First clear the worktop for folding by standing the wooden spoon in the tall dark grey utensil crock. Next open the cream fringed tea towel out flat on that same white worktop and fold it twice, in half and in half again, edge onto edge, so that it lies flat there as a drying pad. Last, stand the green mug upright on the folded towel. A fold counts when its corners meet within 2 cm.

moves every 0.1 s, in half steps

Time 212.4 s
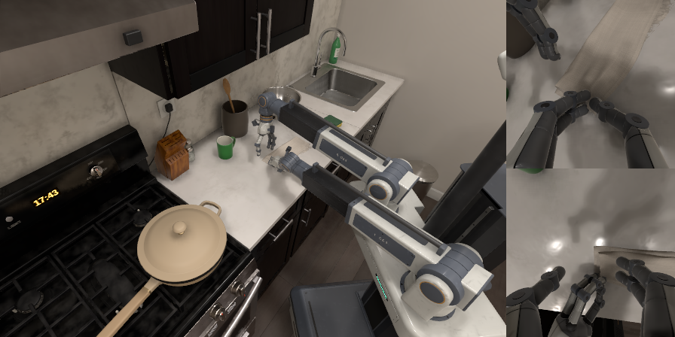C544 R522721508499597477564518575073t500454646i512545647m488544647e540664504 L538736498488571570590538478000t500507643i512492645m488490645e560690435

L500500497497498490500t500501500i500499500m500500501
L500498497496500476500t500509502i500492501m500493501
L500496497491500465500t500518503i500483502m500485502
L500494497489500461500t500520502i500482502m500484501
L502490497491500463500t500516501i500487501m500484501
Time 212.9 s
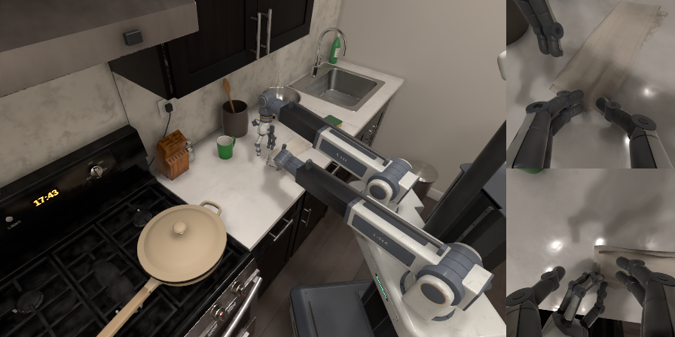C544 R521721508499597477564518575073t500454646i512545647m488544647e540664504 L538736498502575566596518477023t500519645i512479647m488479647e552687437

L505484496493500467500t500513500m500492500
L502478497496500476500t500504500
L498476496
L491474495t500498500m500501500
L485470493498500499500
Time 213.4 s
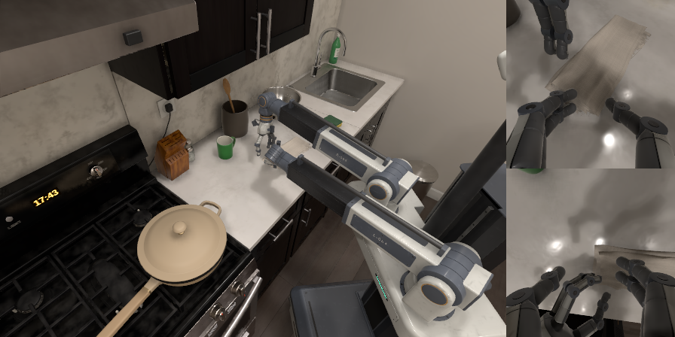C544 R521721508499597477564518575073t500454646i512545647m488544647e540664504 L538731498515576563597500476040t500530645i512473647m488472647e545683439

L479470494
L478474496
L484480498
L488488499
L494492498
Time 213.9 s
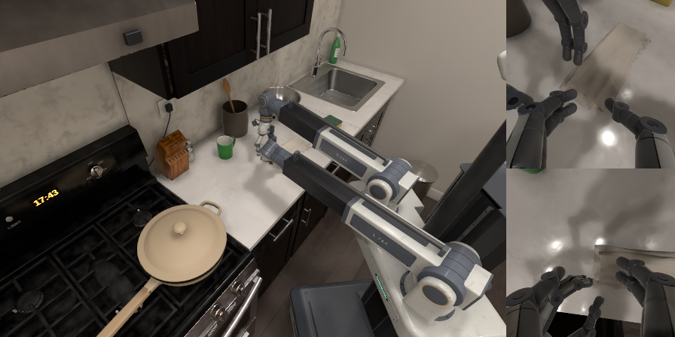C544 R521721508499597477564518575073t500454646i512545647m488544647e540664504 L533726497515577562597500476039t500529645i512473647m488473647e540678439

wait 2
L501498498
hold
R499500494 L506502499
R497502488 L513508500
R496506482 L519514502
